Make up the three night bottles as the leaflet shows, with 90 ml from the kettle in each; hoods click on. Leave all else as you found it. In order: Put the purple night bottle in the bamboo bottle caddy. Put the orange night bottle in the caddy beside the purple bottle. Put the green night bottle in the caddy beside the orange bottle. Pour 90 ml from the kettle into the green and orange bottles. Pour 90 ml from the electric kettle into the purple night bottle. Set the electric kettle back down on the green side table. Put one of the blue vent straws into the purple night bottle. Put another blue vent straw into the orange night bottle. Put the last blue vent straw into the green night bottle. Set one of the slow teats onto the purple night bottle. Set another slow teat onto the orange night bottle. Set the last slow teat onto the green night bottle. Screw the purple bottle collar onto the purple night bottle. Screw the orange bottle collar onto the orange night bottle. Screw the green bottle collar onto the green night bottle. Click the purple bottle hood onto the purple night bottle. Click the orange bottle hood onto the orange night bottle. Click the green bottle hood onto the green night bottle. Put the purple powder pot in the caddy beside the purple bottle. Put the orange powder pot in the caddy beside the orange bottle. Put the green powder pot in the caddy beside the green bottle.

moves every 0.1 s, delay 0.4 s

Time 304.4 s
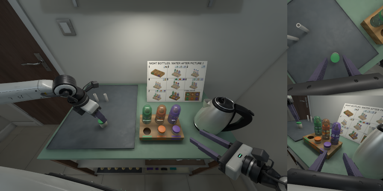C544 R568615302453547575585500553063e639541204 L443616325509598515587500451060e376535274 E512544

hold
hold
hold
L500501500
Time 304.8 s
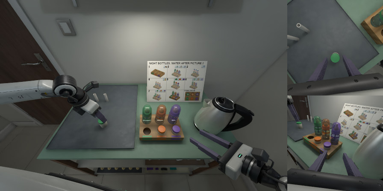C544 R568615302453547575585500553063e639541204 L443616325508598516587500452060e376534274 E512544

L500508500
L501516501
L501517501
L500515501e502500505
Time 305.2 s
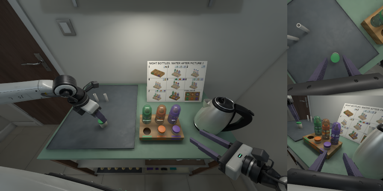C544 R568615302453547575585500553063e639541204 L443616325508598516587500452060e376534274 E512544

L500513501
L500511500
hold
L500501500
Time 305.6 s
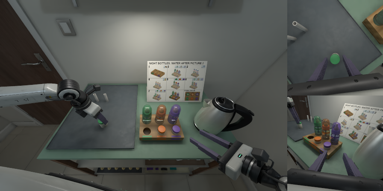C544 R568615302453547575585500553063e639541203 L443621325508598515587500451060e376536275 E512544

hold
hold
hold
hold
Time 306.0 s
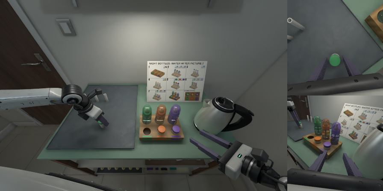C544 R568616302453547575585500553063e639542204 L443626326508598515587500452060e377536277 E512544

hold
hold
hold
hold
